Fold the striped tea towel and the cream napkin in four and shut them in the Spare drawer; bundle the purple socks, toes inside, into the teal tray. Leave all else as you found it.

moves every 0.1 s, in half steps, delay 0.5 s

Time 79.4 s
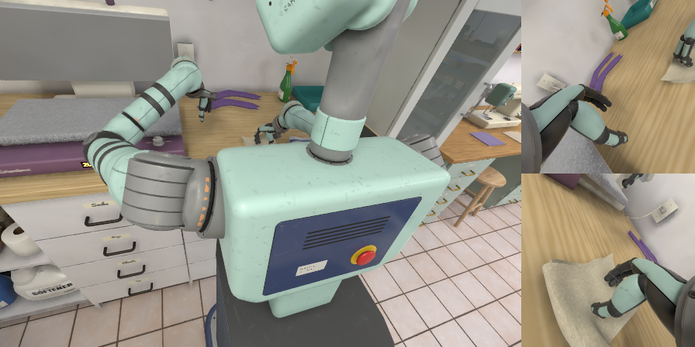C541 R519631438499600502427499568044t513512604i517569606m504567606e606607404 L462604441501600505487505401052t513493605i518428606m503428605e422590358

R505488475
R503468489
R501450496500500500500i500501500
R501440502503500503500t500501500
R509436520504504505500i500502501
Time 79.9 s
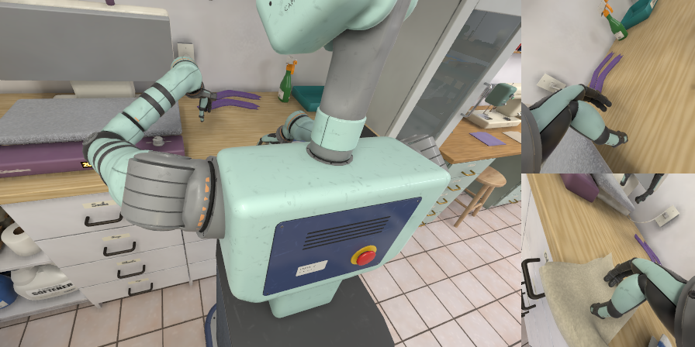C541 R521631423500600501427499568044t513511604i518567605m503567605e609609401 L462604441501600505487505401052t513493605i518428606m503428605e422590358

R517436545506508506500
R523450566508512506500i500501500
R528468581508516506500
R529476585509516508500
R529476585511516507500
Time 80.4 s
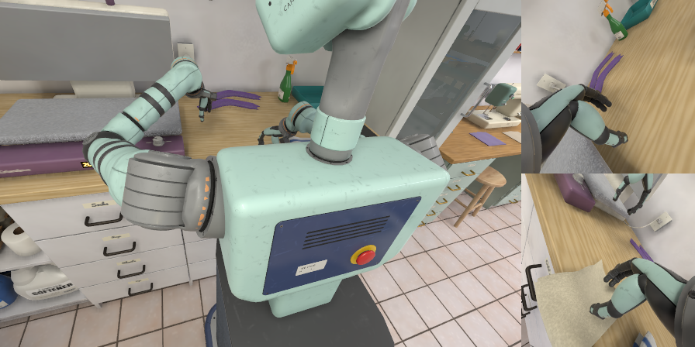C541 R522619424498600502428497569044t513511604i518567605m503568605e609602406 L462604441501600505487505401052t513493605i518428606m503428605e422590358

R529476585511516507500
R529476583511516507500
R525480572508514506500
R519484553508512504500
R511490528
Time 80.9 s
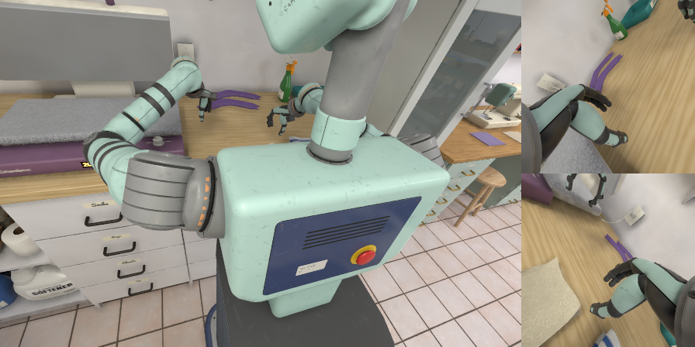C541 R529610446492599510438487578044t513511604i518568605m503568605e613597407 L462604441501600505487505401052t513493605i518428606m503428605e422590358

hold
hold
hold
R499498498
hold
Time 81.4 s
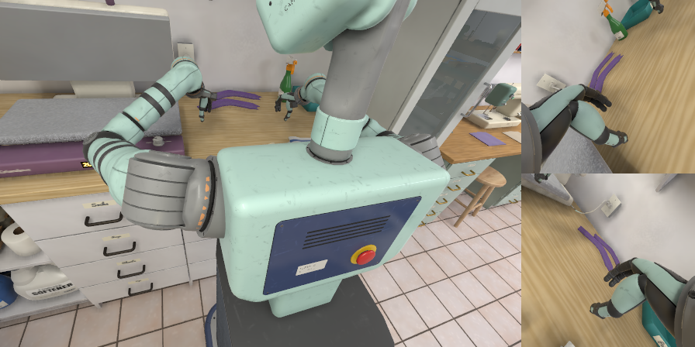C541 R534606463490598517448480583044t513511604i518568605m503568605e614595408 L462604441501600505487505401052t513493605i518428606m503428605e422590358

B497496500
B492491500
B486484500
B481477499
B475471499
L508494498 B471466500
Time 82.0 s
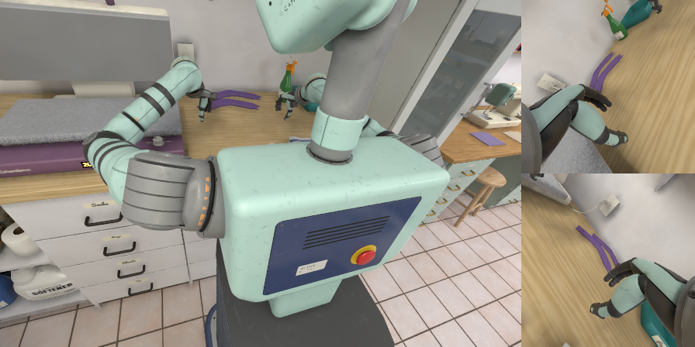C541 R534606464490598518448480583044t513511604i518568605m503568605e614595408 L462604441501600505487505401052t513493605i518428606m503428605e422590358

B467461500
B463457499
B459454499
B457451499
B456449499
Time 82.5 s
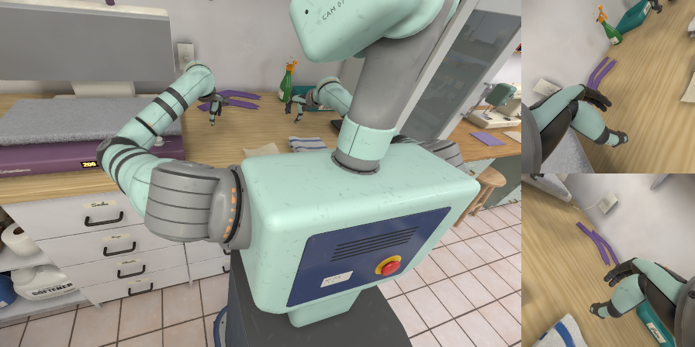C541 R549606457490598518448480583044t513511604i518568605m503568605e631595401 L477604435501600505486505401052t513493605i518428606m503428605e439590351

B455447499
B455448499
B455449499
B457450500
B459452500
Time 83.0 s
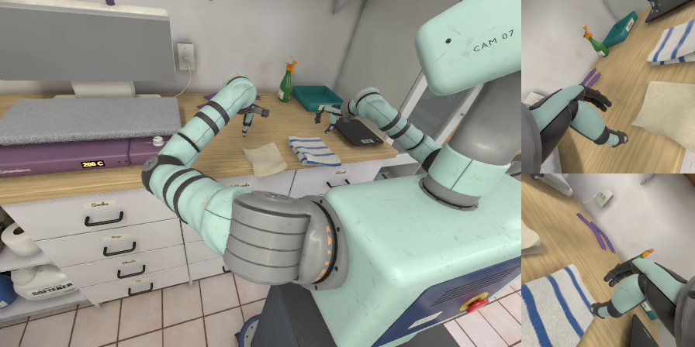C541 R579605444490598518448480583044t513511604i518568605m503568605e662595387 L507604422501600505486505401052t513493605i518428606m503428605e470590338

B462456499
B465460499
B470464499
B474469500
B479476500
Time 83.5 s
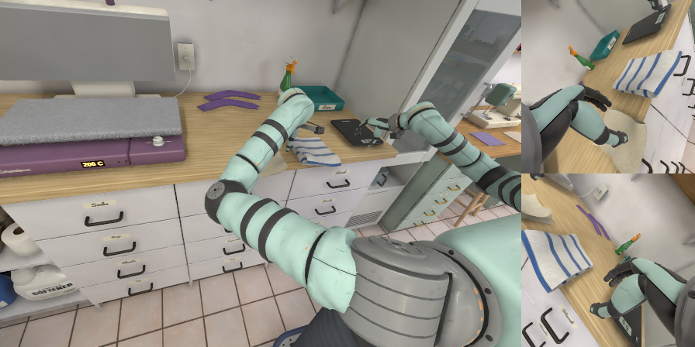C541 R614605429490598518448479583044t513511604i518568605m503568605e696595372 L542604407501600505486505401052t513493605i518428606m503428605e504590323

B484482500
B490489500
B496495500
hold
hold
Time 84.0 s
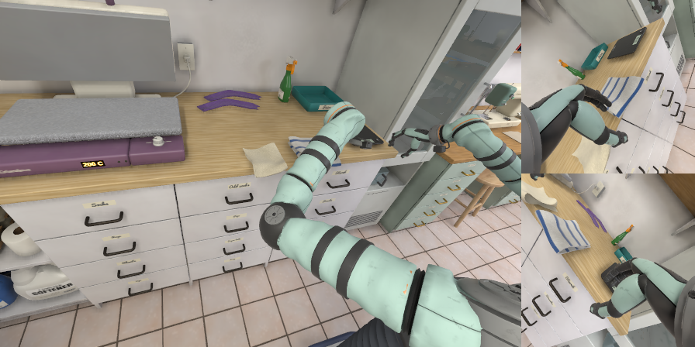C541 R639606419489598518449479583044t513511604i518568605m503568605e718595362 L567604397501600505486505401052t513493605i518428606m503428605e526590314

hold
hold
hold
hold
hold
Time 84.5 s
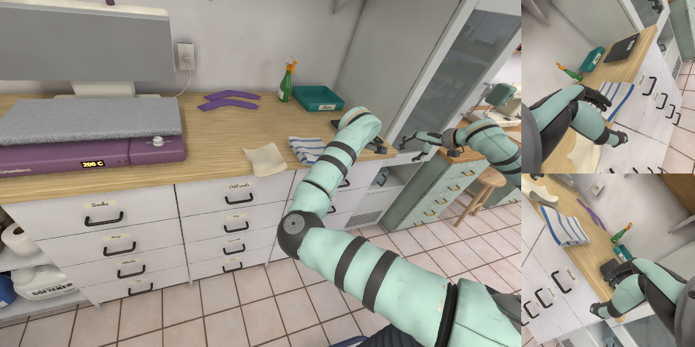C541 R643606417490598518448480583044t513511604i518568605m503568605e722595360 L571605395501600505486505401052t513493605i518428606m503428605e530590312

hold
R499500498 L499500498
R501506497e499506503 L501506497e497504503
R501516497e502514506 L501516497e493510504
R499526498e501526510 L499526498e490522507
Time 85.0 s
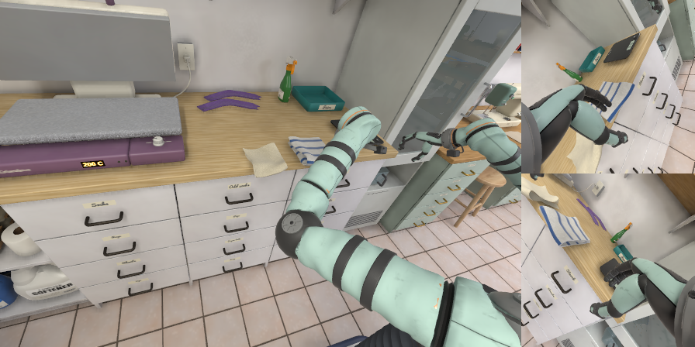C541 R643606416490598518449479583044t513511604i518568605m503568605e722595360 L571604395501600505486505401052t513493605i518428606m503428605e530590312

R500534500e502536512 L498534501e489530510
R500544500498500501500e504542513 L500542500e489538510
R500550500e504544511 L499548498e488542508
R499550498e504546511 L499550498497500499500e488544508
R501542497e502544514 L501542497e489540512
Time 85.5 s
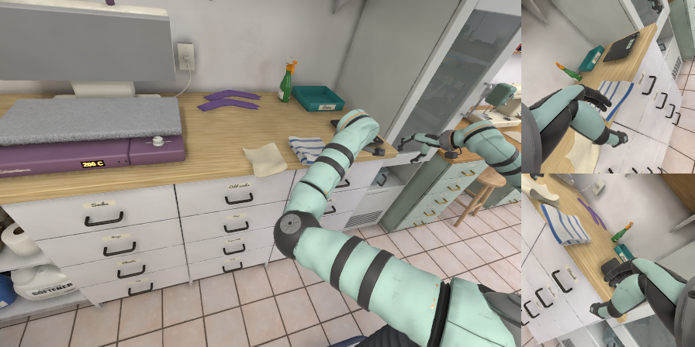C541 R643609416490598518449479583044t513511604i518568605m503568605e723598361 L571608395501600505486505401052t513493605i518428606m503428605e528593313

R501540497499500498500e500544515 L501540497500500500500e489542512
R499538498e500542515 L501538497e489542512
R499536498e502542514 L499536498e489540512
R501536497e502542514 L499536498e489538512
R501534497e503540516 L501536497e490538514
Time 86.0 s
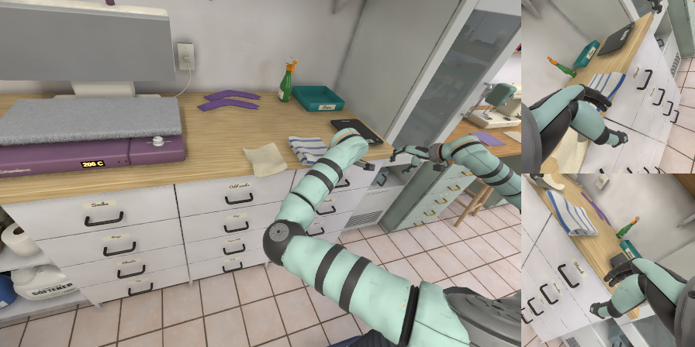C541 R643623417490598517449480583044t513511604i518568605m503568605e725611364 L571622395501600504486504401052t513493605i518428606m503428605e524604315

R499536498e503542516 L499538498e488540514
R499538498e502542518 L499538498e488542514
R499540498e504544518 L499538498e488542516
R499536498e502542518 L501536497e488540516
R501536497e502542518 L501536497e488540516
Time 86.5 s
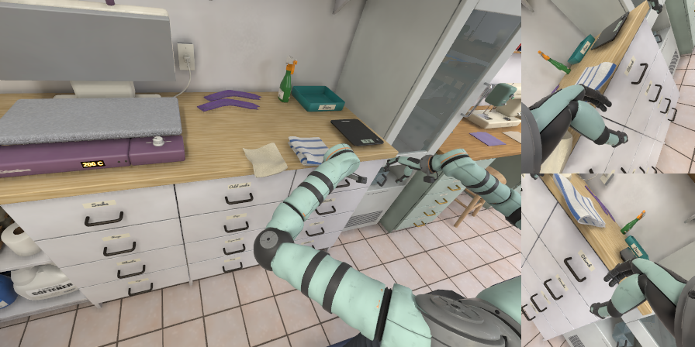C541 R643634417490598516448481584044t513511604i518568605m503568605e726622368 L571633395501600504486504401052t513493605i518428606m503428605e521615317

R501538497e504542518 L501538497e488542516
R499536498e502540520 L499536498e488540516
R499534498e502538520 L499534498e489538518
R501536497e502540520 L499536498e489540518
R501536497e502540520 L501536497e487540519
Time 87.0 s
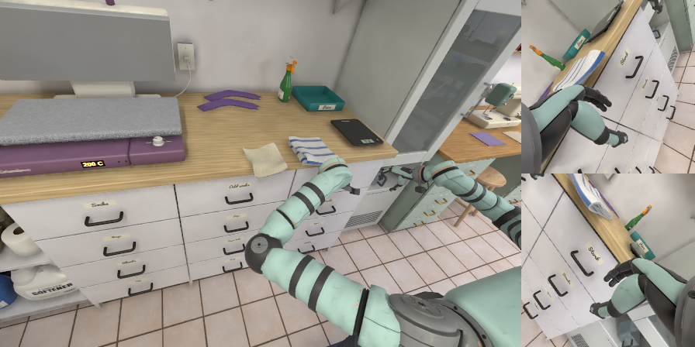C541 R643646417491598517448481583044t513511604i518568605m503568605e727633372 L571644396501600504486504401052t513493605i518428606m503428605e517626321

R499534498e503538522 L501536497e487538519
R499534498e503536522 L501534497e487538519
R501534497e505534522 L501532497e487536519
R501530496e505530522 L499528498e487532519
R501522496501500502500e505524522 L501522496e487528519
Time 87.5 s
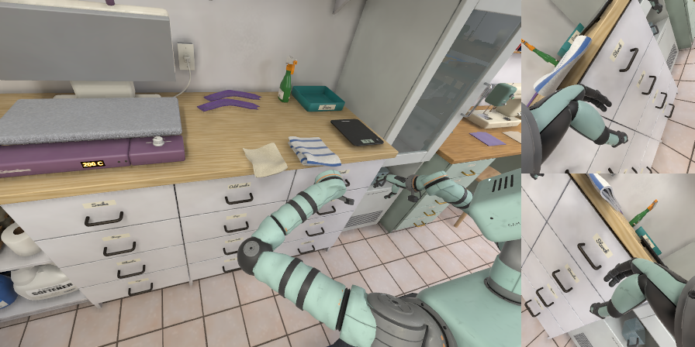C541 R643657417491598517448481584044t513511604i518568605m503568605e729644378 L571656395501600504486504401052t513493605i518428606m503428605e513636325

R501514496e504516520 L501514496e488520516
R501504496502500499500e502504512 L501504496503500501500e492508509
R501494496e501496504 L501496496e497498503
L503494495
hold
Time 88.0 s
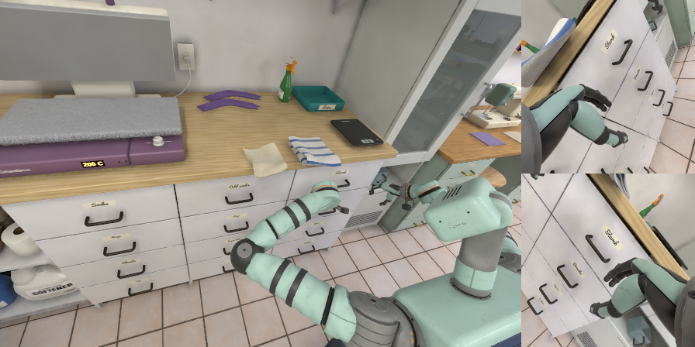C541 R643667417490598517448481583044t513511604i518568605m503568605e731651384 L571665395501600504486504401052t513493605i518428606m503428605e508644329

hold
hold
R493524498503502501500t500504500i500496500m500496500
R484550497505504503500t500505500i500495500m500495500 L499498498
R476572497506506504500t500505500i500495500m501495500
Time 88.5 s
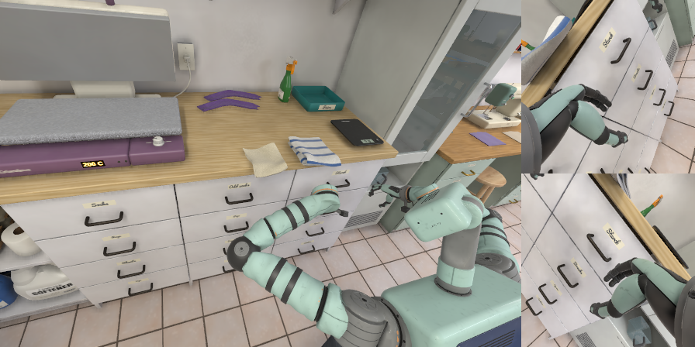C541 R643667416490598518449479583044t513511604i518568605m503568605e731650385 L571666395501600506486506401052t513493605i518428606m503428605e507644330

R472586497508506506500t500504500i500495500m500495500
R469594495510506505500t500501500i500499500m500499500
R469594495510508505500t500508499i500495499m500497499
R471594495510508505500t500501500i500498500m500498500
R471596495510508505500t500506499i500496499m500497499
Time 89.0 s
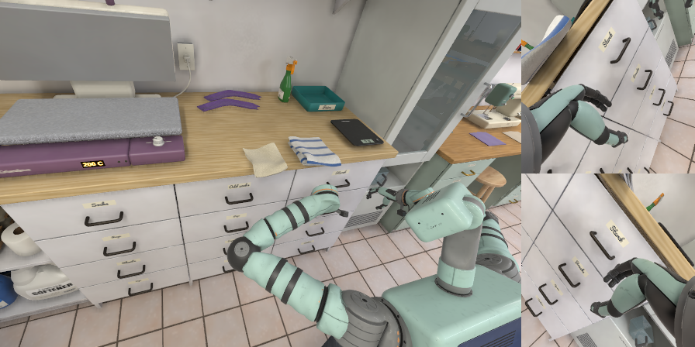C541 R641675416489597520451477584037t513514604i518564605m503564605e729658385 L571666395501600505486505401052t513493605i518428606m503428605e507644330

R472596497510508505500t501514496i500491498m500494498e471566469
R470594497510508505500t500499500i500501500m500501500e470556472
R470594499510506505500i500503501m500502501e468554472
R470594505510506505500e465548476
R471594516508508504500e458542482
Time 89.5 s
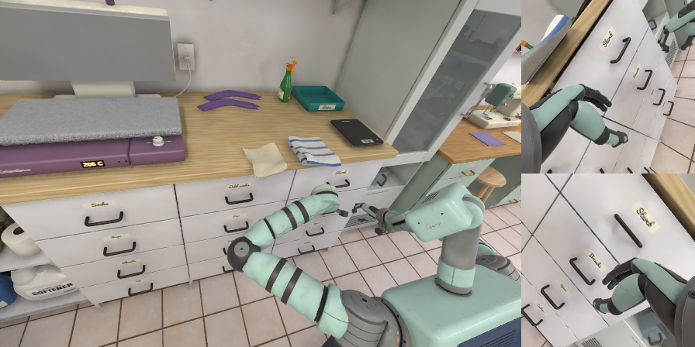C541 R633701416486595529458468585027t513520604i518559605m503560605e722682379 L571666395501600505486505401052t513493605i518428606m503428605e507644330

R472590524508508504500e454534487
R472588530508506504500e449528493
R472584536507506502500e442524497
R472582543507506502500e435520500
R474578544507506502500e430516499
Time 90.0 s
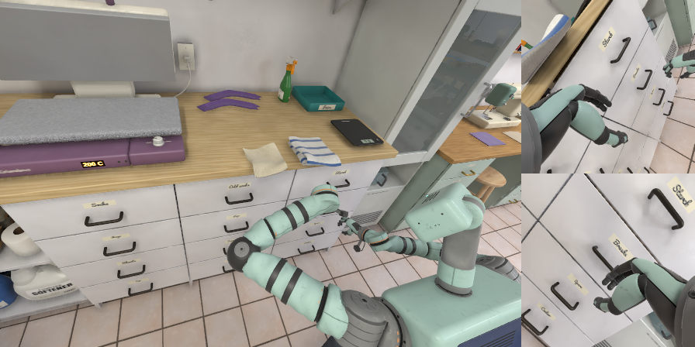C541 R624727417484591538465459584027t513520604i518559605m503560605e713695372 L571666395501600505486505401052t513493605i518428606m503428605e507644330

R479566538505506503500e435512500
R484554530505504503500e441508500
R490546526503502501500e446502503
R493542525e449498504
R495536523e453498505
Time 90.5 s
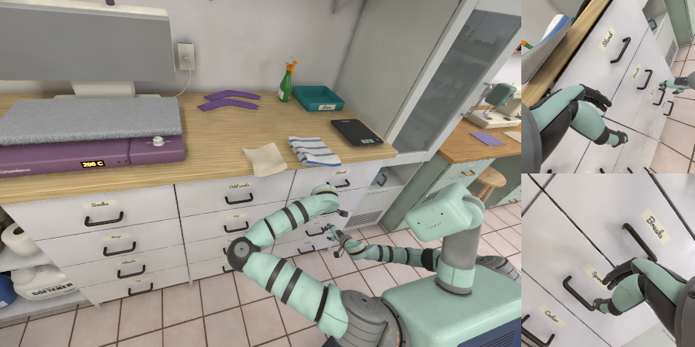C541 R616751427485588545472453584028t513519604i518559605m503560605e697702370 L571666395501600505486505401052t513493605i518428606m503428605e507644330

R497528516
R499512509
R501500502
hold
hold
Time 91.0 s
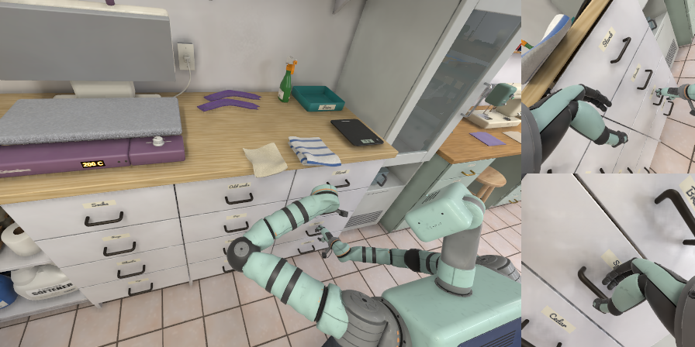C541 R612766435485587547475450583028t513519604i518559605m503560605e684703370 L571666395501600505486505401052t513493605i518428606m503428605e507644330

R504496499t500503500i500498500m500497500
R504494501502502499500t500505500i500496500m500495500
R504494499i500496500m500495500
Rt500504500i500496500m500495500
Rt500503500i500496500m500495500
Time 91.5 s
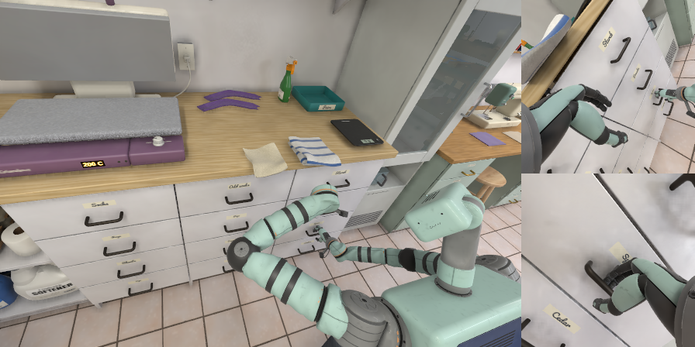C541 R611769437485587547475450583028t513519604i518559605m503560605e681703370 L571666395501600505486505401052t513493605i518428606m503428605e507644330

Rt500503500i500496500m500495500
R501496497t500503500i500496500m500495500
R503496495t500503500i500496500m500495500
R505496490t500503500i500495500m500495500
R507496481t500504500i500495500m500499499
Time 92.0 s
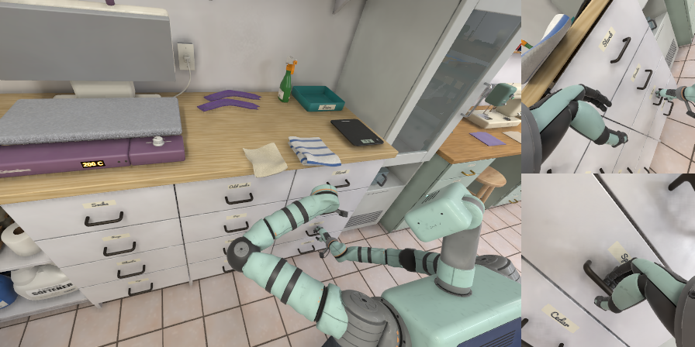C541 R612769437486586548475450583016t513525604i518554605m503553605e681703370 L571666395501600505486505401052t513493605i518428606m503428605e507644330

R510496465i500500499m500499499
R517496448t499504500i500500499
R521496428t499504500e543518471
R524496412t500504500e547518464
R526496405t500504500i500499500e547520456
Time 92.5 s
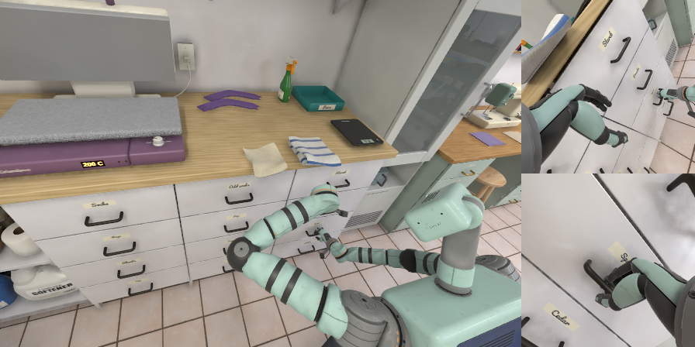C541 R612769435486586548475450583008t513529604i518550606m503548606e683704369 L571666395501600505486505401052t513493605i518428606m503428605e507644330

R528496405t500502500i500498500e543520450
R527496407t501507497i499492498m501494497e538518450
R525498408t502518491i499484494m501490495e536514449
R525498408t504528483i498477489m501486493e532512448
R526496405t505529481i499478488m501487493e531510446
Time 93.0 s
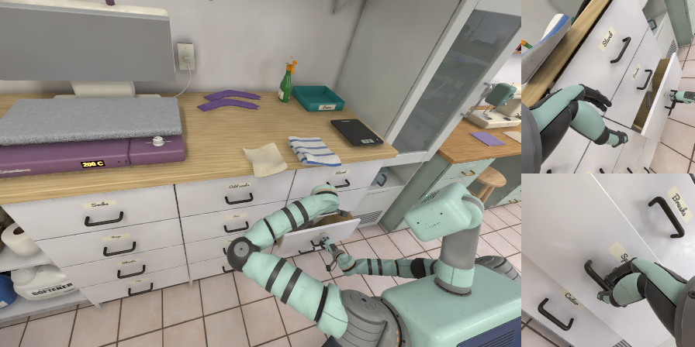C541 R618769416486587548475450583005t513534604i518552606m503551606e696709360 L571666395501600505486505401052t513493605i518428606m503428605e507644330

R524494406i498480489e529508447
R523492409i498482491m500491496e525506448
R520490420e521502455
R514490439t505526483m499491495
R506490467
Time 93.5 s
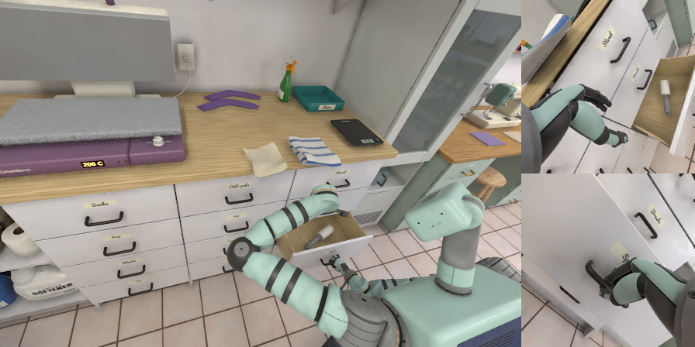C541 R626770391486587548475450583000t513539602i518546604m504545604e707712345 L571667395501600505486505401052t513493605i518428606m503428605e507644330

R500490487
hold
hold
R497488497t504521488i499486494m499493496
R497486497t501507497i500495498m500498499
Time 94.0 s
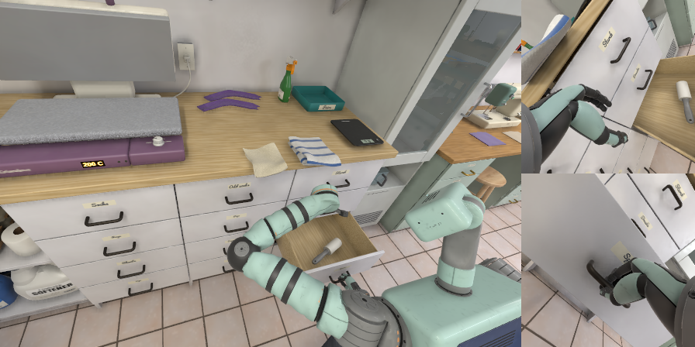C541 R632770373486587548475450583000t513540602i518546604m505543604e712713335 L571666395501600505486505401052t513493605i518428606m503428605e507644330

R497486497t500499500i499500500m500501500
R499486496i497502500
R498486494t500500499i499502499m500502499
R501484496t501501499i499502500m501501499
R503476495496496499500t501496499i500506500m501505499
R507464496491492497500t501488500i500514501m500511499
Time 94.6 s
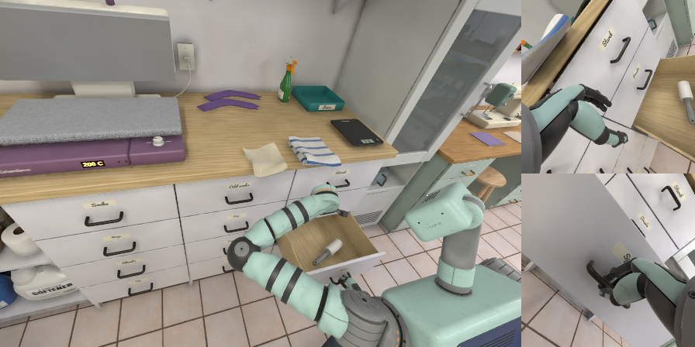C541 R632769373486587548475450583000t512538603i519546604m504544604e712713334 L571666395501600505486505401052t513493605i518428606m503428605e507644330

R511452494486488494500t501481499i500520500m500514499
R511446496483484493500t501476500i500520501m499518501e538476534
R512428498483486493500t500479500i500518500m499519501e539474536
R515410500484490495500t500484501i500514500m499517501e536474526
R516400503486492494500i500507500e531476524
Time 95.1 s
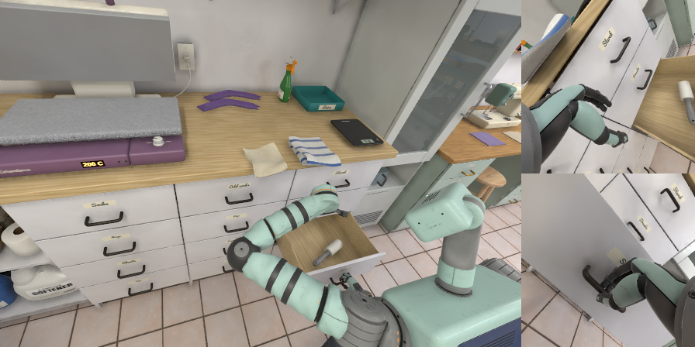C541 R632764371485588544472453584013t512528603i518554605m505552604e716712335 L571666395501600505486505401052t513493605i518428606m503428605e507644330

R516398510485492492500i500501500m499510500e521480525
R514416525482496491500e506486532
R512436543477498488500m500501500
R509460554472502486500m500499500
R506480557470504486500
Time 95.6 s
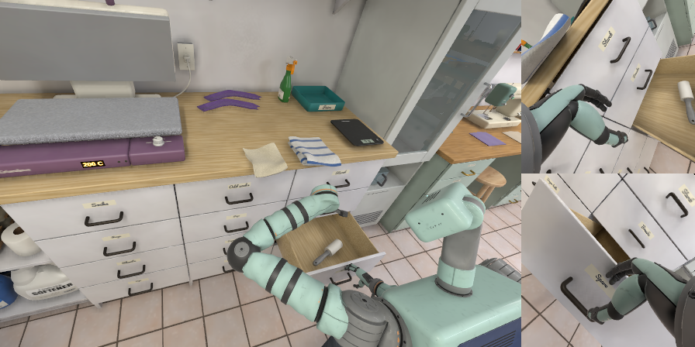C541 R636744371487595528460469586066t513500604i518581605m504576606e726705342 L571666395501600505486505401052t513493605i518428606m503428605e507644330

R503504549473502488500
R503524537478502490500
R502544518485502492500e492496520
R501554504492502494500
R502548499495500497500
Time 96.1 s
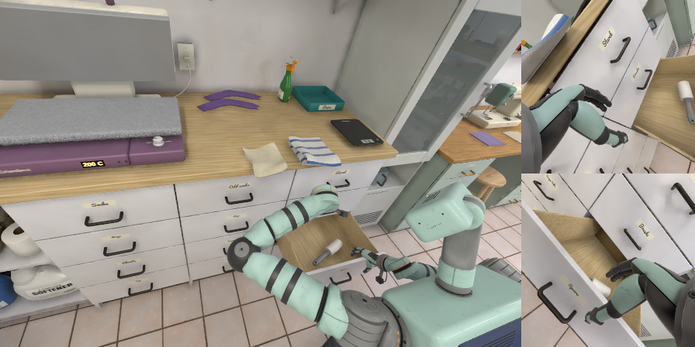C541 R639730382497600505457494590069t513499605i518579605m504580605e724702352 L571667395501600505486505401052t513493605i518428606m503428605e507644330

R501538496
R503522491498500501500
R505508484
R506500479
R505498477
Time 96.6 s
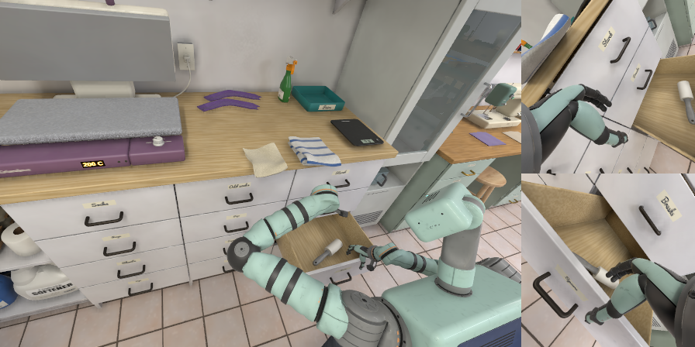C541 R640742386504600491458510590069t513499605i518579605m504580605e721702355 L571666395501600505486505401052t513493605i518428606m503428605e507644330

R507498470
R511498463e511502482
R514498451e514500477
R517496442i500496501m500498500e516502470
R518498438e517502463
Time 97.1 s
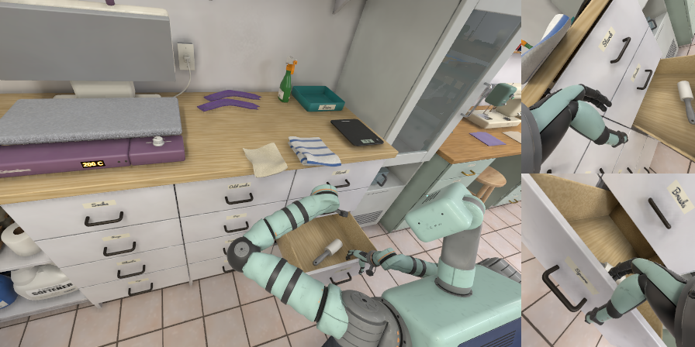C541 R641745382504599491458510590069t513499605i518579605m504580605e723703352 L571666395501600505486505401052t513493605i518428606m503428605e507644330

R518498438i500495501m500497500e517502463
R516498440i500495501e516498465
R516498445499500498500i500494501e515498468
R513498456m500497500
R510498465
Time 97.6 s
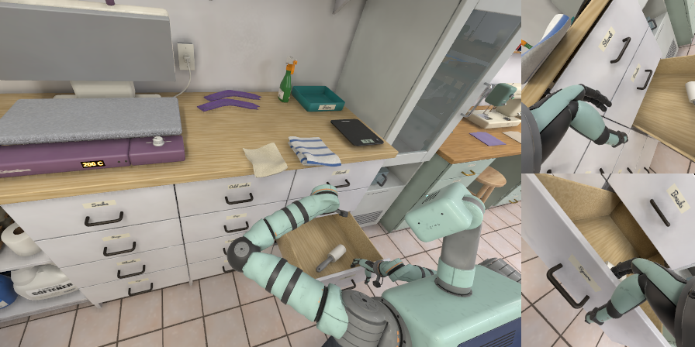C541 R645745369504600491458510590071t513499605i518582605m503581605e728703344 L571667395501600505486505401052t513493605i518428606m503428605e507644330

R508498472m500499500
R506498479i500496500
R504498486i500496500
R503498491m501500500
R502498493m500501500
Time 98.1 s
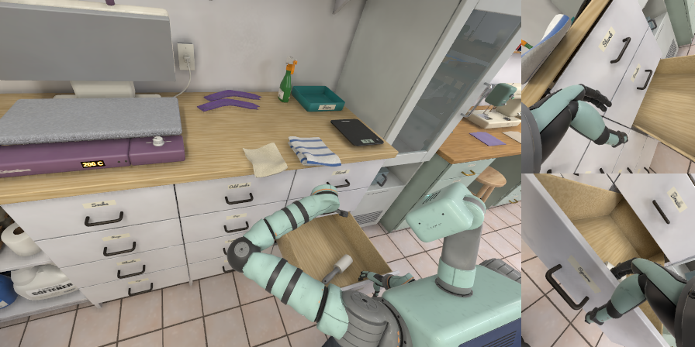C541 R649745357504599491458510590068t513499605i518580606m503579605e731703335 L571666395501600505486505401052t513493605i518428606m503428605e507644330

hold
hold
hold
R488490502497500499500 L492492496506498500500t500506500i500494500m500494500
R470482505 L484488495515494500500t500508500i500492500m500492500
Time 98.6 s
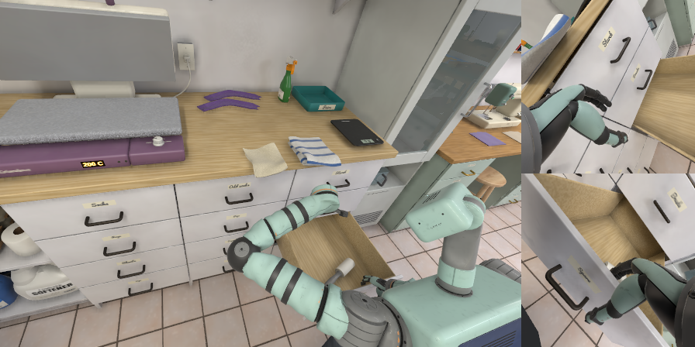C541 R650745354504599491458510590068t513499605i517579605m504579605e732703333 L571666395501600505486505401052t513493605i518428606m503428605e507644330

R449466506497498499500e434542502 L475486493521492500500
R435452506497498499500i500502500e409550498 L471484495523490501500
R426444511501498502500i500503500e396548496 L467482496525490500500
R426442524508496504500i500503500e402534508 L467482494525490500500
R441452552518496509500e439510547 L468484493525490500500
R459464581527496512500e482488581 L471484495525490500500
